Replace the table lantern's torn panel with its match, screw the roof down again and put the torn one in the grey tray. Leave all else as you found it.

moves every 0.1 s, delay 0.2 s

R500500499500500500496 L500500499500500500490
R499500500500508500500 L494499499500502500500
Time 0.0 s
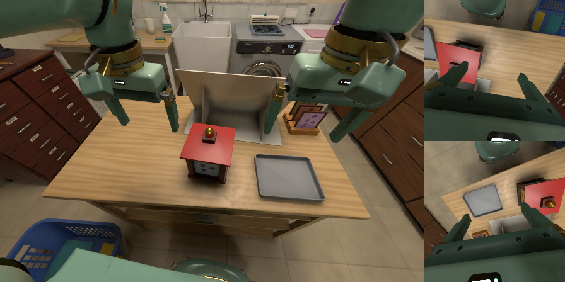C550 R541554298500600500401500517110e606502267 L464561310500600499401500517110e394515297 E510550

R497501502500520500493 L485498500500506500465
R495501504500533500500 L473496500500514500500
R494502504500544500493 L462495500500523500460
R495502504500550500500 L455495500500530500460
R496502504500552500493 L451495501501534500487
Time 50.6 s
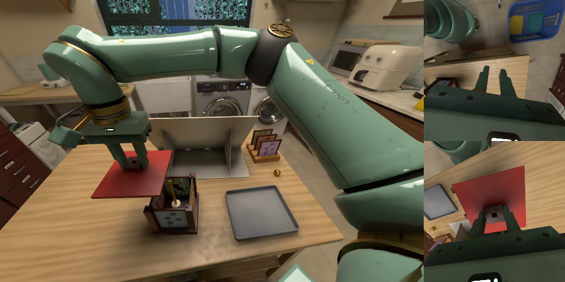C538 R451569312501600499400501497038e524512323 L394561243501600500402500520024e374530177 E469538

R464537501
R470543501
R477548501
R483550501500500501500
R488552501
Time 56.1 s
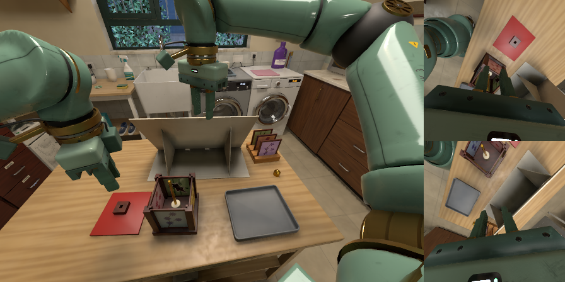C538 R496550342500600500422500563032e564505325 L449570301500600499462501592024e396529250 E469538

R547490532500514499495 L535511537501517500500e545519529
R546493533500514499500 L531513533501514501500e543518523
R545495534500513499500 L526515528502511501500
R545499536500513499500 L518519519502507500500
R543502538501513499500 L510520512501505500500
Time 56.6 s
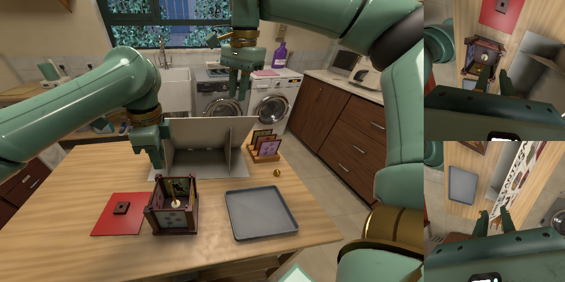C538 R522545361499600499441500581027e580506320 L468577321500600499492501600024e422539268 E469538

R542508538501513499500 L503517505
R541512537500512500503 L501511501
R539519537500512500500 L500506500
R536526537501511499496
R531534534501510499500
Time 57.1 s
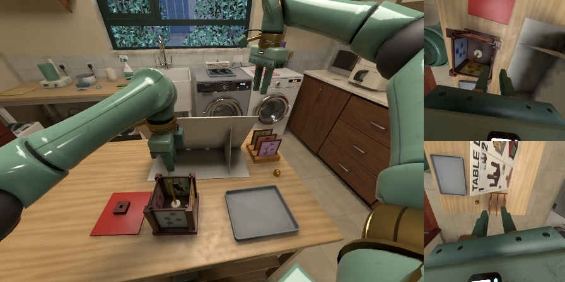C538 R542548378499600499459500591030e583509320 L471584324500600499497501600024e426545269 E469538

R526541529501510499500
R520546523501509499500
R515548518501508500500
R510546512501507500500
R507541507501506500500
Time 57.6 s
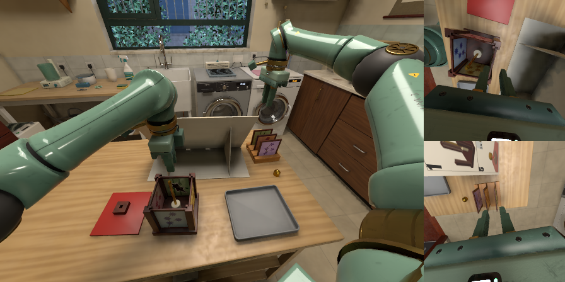C538 R556568393500600499475501597024e582519325 L471584324500600500496500600024e426545269 E469538

R503535504500504500500
R502529502500503500500
R501521500
R500513499
R500505499 L500499499
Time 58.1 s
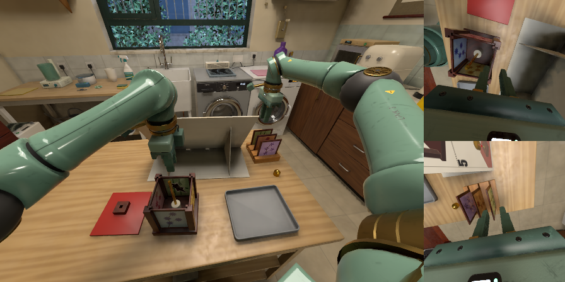C538 R558588396500600499484501599024e582529328 L471584324500600500496500600024e426545269 E469538

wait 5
L500499499
hold
hold
hold
L502506496
L504514494500501500500
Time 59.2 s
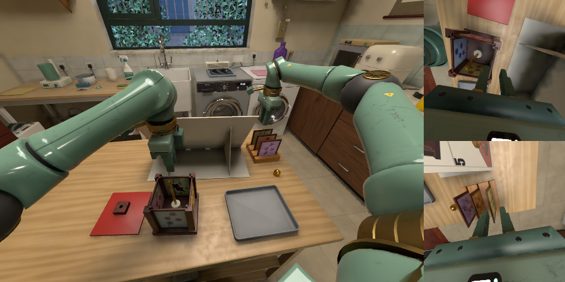C538 R558590396500600500484500599024e583531328 L471584324500600500496500600024e426545269 E469538

L504521495500502500500
L502523497
L501521498
L500517499
L500513499
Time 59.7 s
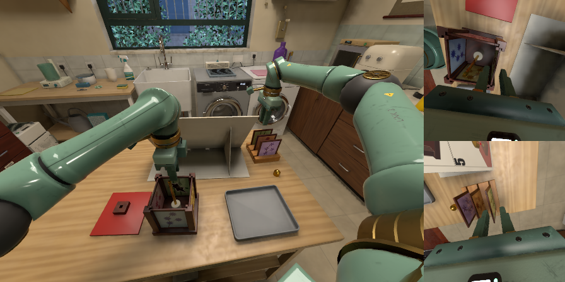C538 R558590396500600500484500599024e583531328 L472593322500600500498500600024e425551269 E469538

L500509499
L500504500
hold
hold
L500499499500500500476
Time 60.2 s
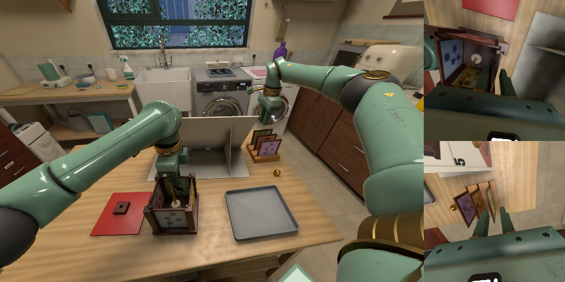C538 R558590396500600500484500599024e583531328 L472599322500600500498500600024e425555268 E469538

hold
hold
hold
hold
hold
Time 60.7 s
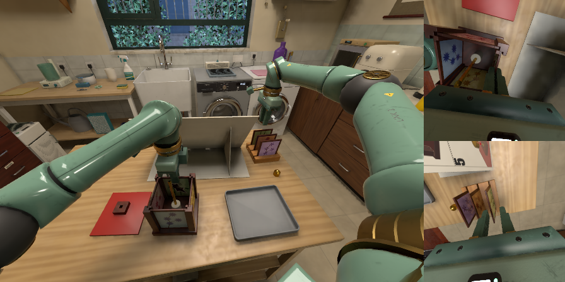C538 R558590396500600500484500599024e583531328 L472598322500600500498500600003e425555268 E469538

L500489499
L500478499
L501467498
L501462498
L501459498
L500459498e503473501
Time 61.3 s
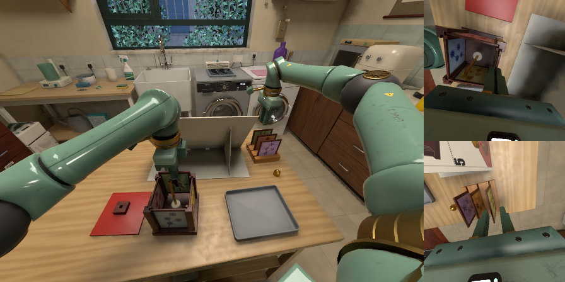C538 R558590396500600500484500599024e583531328 L472591322500600500498500600003e425549269 E469538

L501460499
L500462498
L493465496
L483472493
L467481489
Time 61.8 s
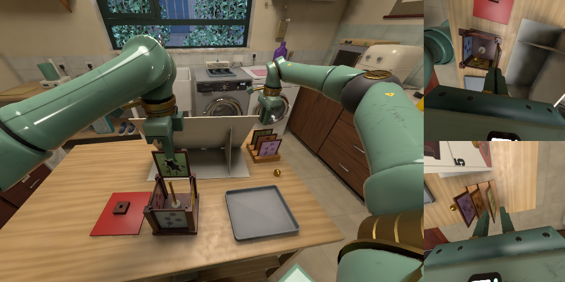C538 R559590396500600500484500599024e583530328 L472570322500600500498500600003e427534269 E469538

L454488486500500499500
L448493484
L446496482
L446498482
L446500482
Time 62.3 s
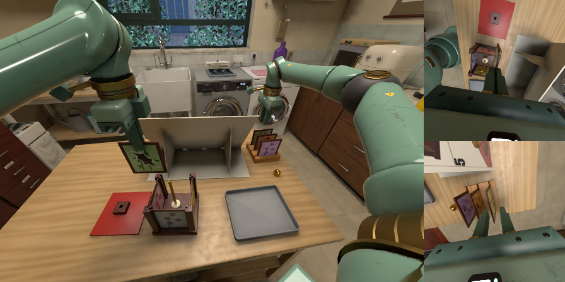C538 R559590396500600500484500599024e583530328 L454560316501600500498500600003e412527261 E469538

L446501482e466498470
L446502482e469497469
L446502483
L446503483
R500500500 L446503483e478503471
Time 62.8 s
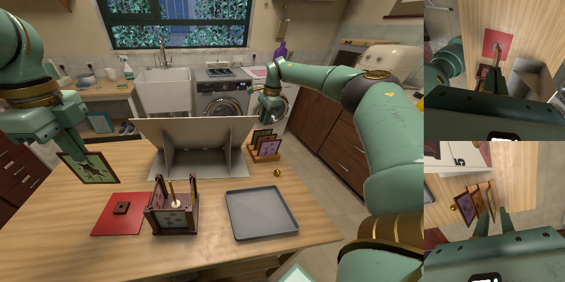C538 R558590396500600500484500599024e583531328 L423561306501600500498500600003e390528243 E469538

L446502482e480502470
L447502482
L447502482
L447502483e488503476
L447502483e490502478
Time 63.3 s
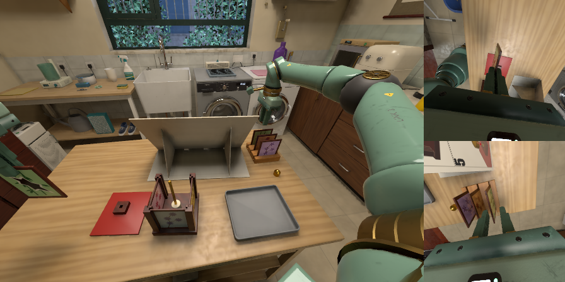C538 R558590396500600500484500599024e583531328 L397562298501600500498500600003e381530231 E469538

L447502482e492504482
L448501483
L452500484
L458500486
L470500490
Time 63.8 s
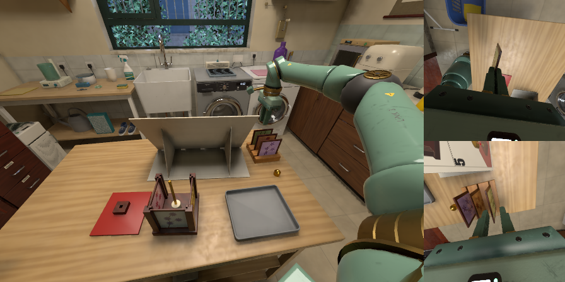C538 R559590396500600500484500599024e583530328 L369563290501600500498500600003e376532221 E469538

L481499494
L491499497
hold
hold
hold
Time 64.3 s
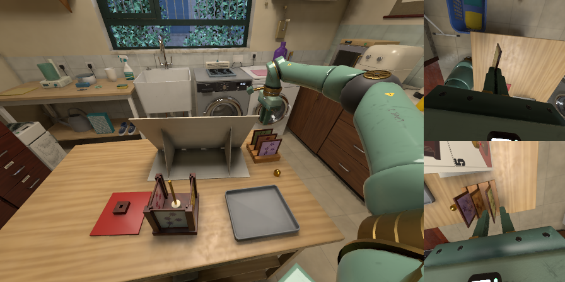C538 R558590396500600500484500599024e583530328 L354563285500600500498500600003e376533220 E469538

hold
R503505497
R505512495
R505518495500501500500
R503520496
R502518498
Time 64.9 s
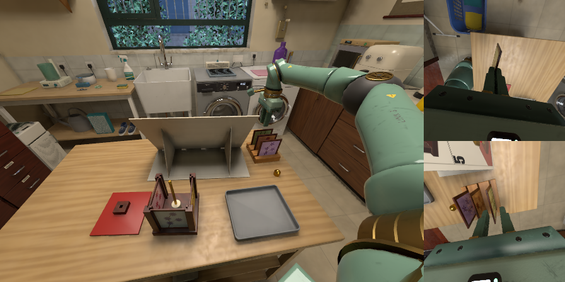C538 R560592395500600500483500599024e585532327 L354563285500600500498500600003e376533220 E469538

R501515499 L500499499
R500510500
R500507500
hold
R500501499
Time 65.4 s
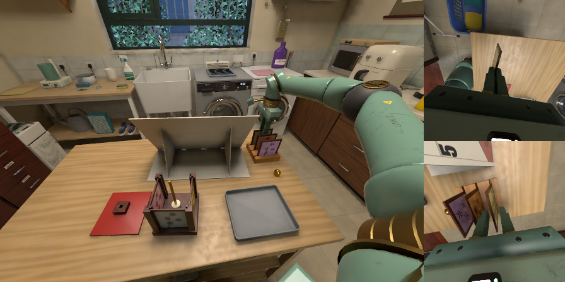C538 R560601394500600500484500599024e586535327 L354563285500600500498500600003e376533220 E469538

hold
R501500499500500500476
hold
hold
hold
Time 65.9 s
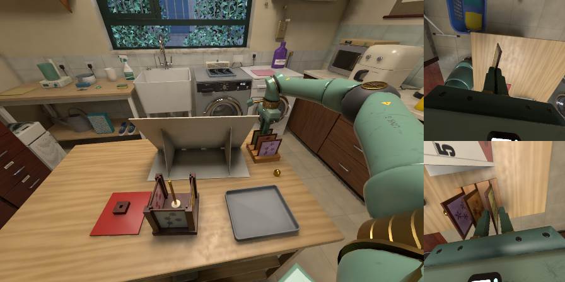C538 R560602394500600500484500599006e586536327 L354563285500600500498500600003e376533220 E469538

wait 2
R500489500
R500478500
R500467499
R500460499
R500457499
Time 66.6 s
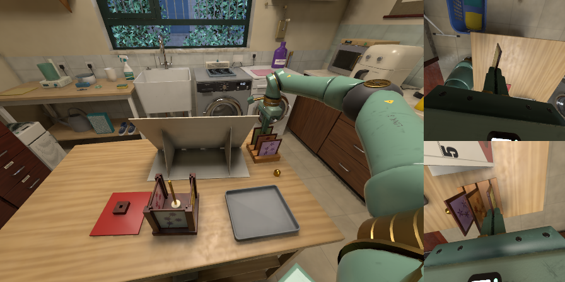C538 R560598394500600500484500599003e586534327 L354563285500600500498500600003e376533220 E469538

R500458499
R501461499
R501464498
R504470489
R507476478
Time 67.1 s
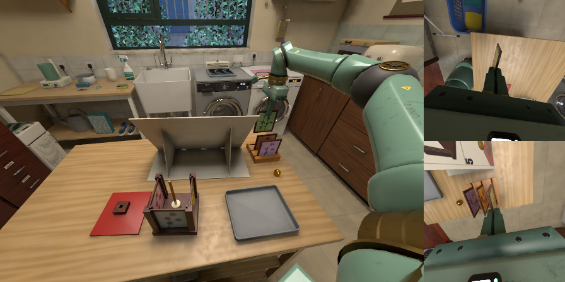C538 R560577394500600500485500599003e585525326 L354563285500600500498500600003e376533220 E469538

R511482464
R511486452
R508490446499501500500
R502493445499502499500e534522478
R496495445
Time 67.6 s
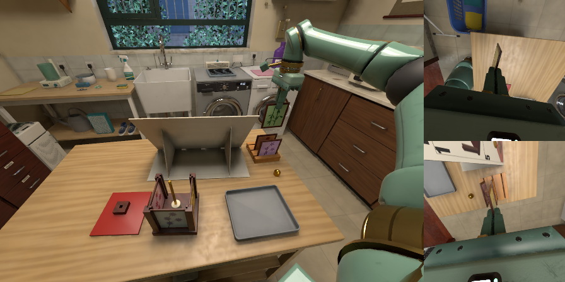C538 R564565381500600501485499599003e598522317 L354563285500600500498500600003e376533220 E469538

R490496447499502500500
R482496449
R475497451499501500500
R467497456499502500500
R462498461498502500500
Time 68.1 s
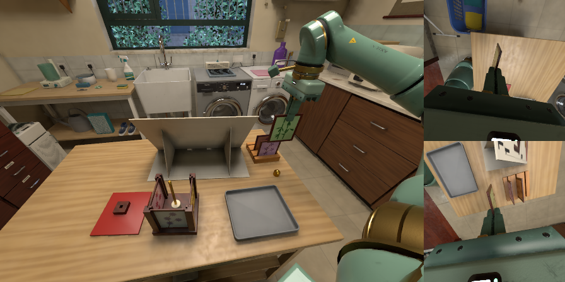C538 R560562353500600501488499599003e611532308 L354564285500600500498500600003e376533220 E469538

R457498466
R454498471499501500500
R451498476500502501500e471477519
R449499479500502501500
R447499483499502501500
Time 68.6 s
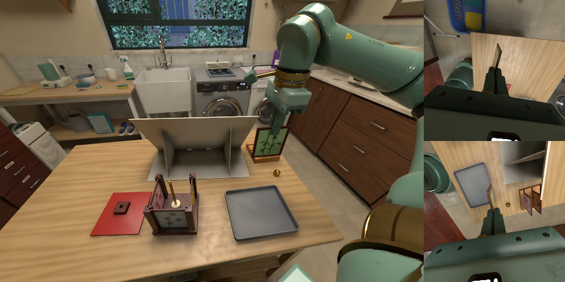C538 R539561334501600500490500600003e605527313 L354564285500600500498500600003e376533220 E469538

R447499486
R446499489499501501500
R445500490500502501500
R444500492
R445501494500501502500
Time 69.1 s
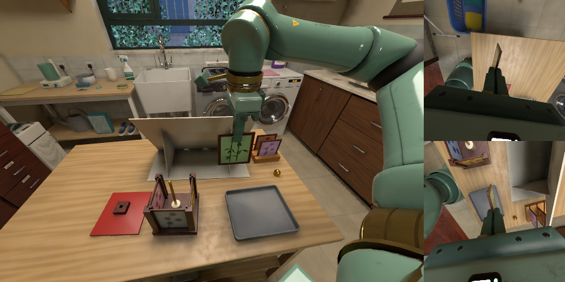C538 R512560326501600500493500600003e583516324 L354563285500600500498500600003e376533220 E469538

R447502496
R450503498500501501500
R455504499500501501500
R461506499
R471509499
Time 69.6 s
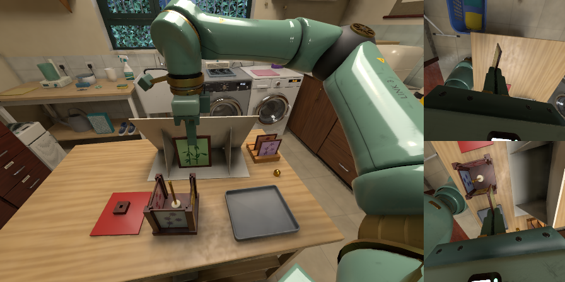C538 R484561324501600500496500600003e556512329 L354563285500600500498500600003e376533220 E469538

R481511500
R490511500
R497509499
R500505499
hold
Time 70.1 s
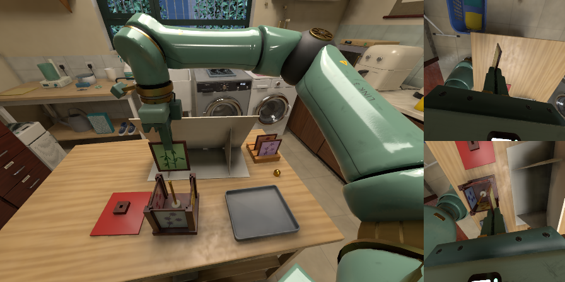C538 R471565324501600500496500600003e543514329 L354563285500600500498500600003e376533220 E469538

hold
R500500500
hold
hold
hold
R500501499500501500500
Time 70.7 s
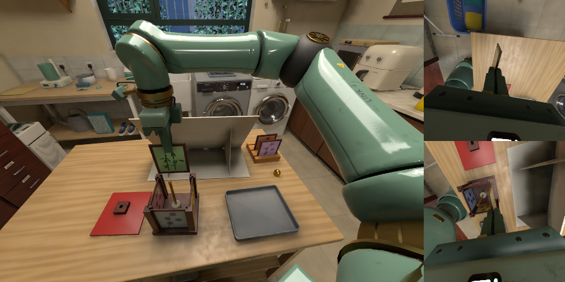C538 R471567324500600500496500600003e543515329 L354563285500600500498500600003e376533220 E469538

R500503499
R501505500
R501505500
R500505500500501500500
R500505500
R500505500
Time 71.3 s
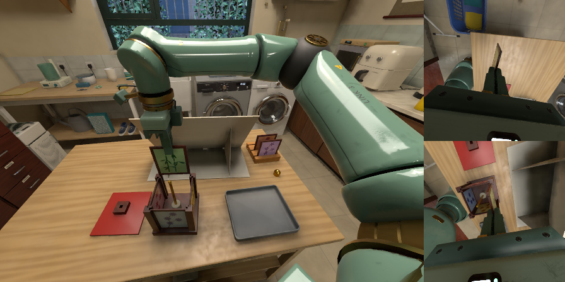C538 R471569324500600500497500600003e543516330 L354563285500600500498500600003e376533220 E469538

R501505500
R500506500
R500507500
hold
hold
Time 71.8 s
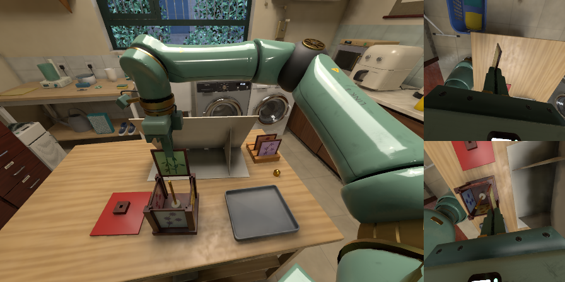C538 R471572324500600500498500600003e543518330 L354563285500600500498500600003e376533220 E469538

R500499499500500501500
hold
hold
R500507499
R500516499
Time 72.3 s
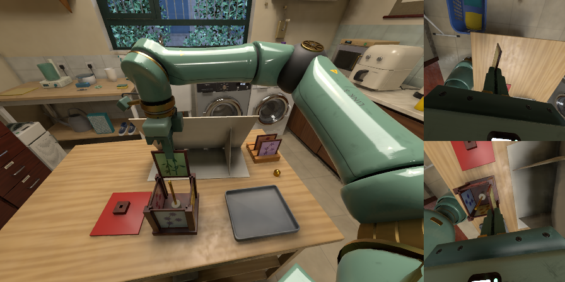C538 R471573324500600500498500600003e543518330 L354563285500600500498500600003e376533220 E469538

R500524500
R499527501
R499529500
R499529500
R499529500
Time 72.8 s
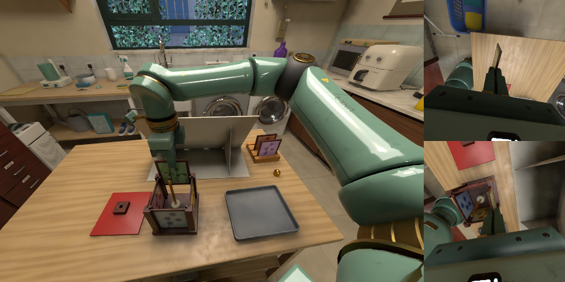C538 R471583324500600499498501600003e543524332 L354563285500600500498500600003e376533220 E469538

R499527500
R499522500
R499516500
R499512500
R499508501
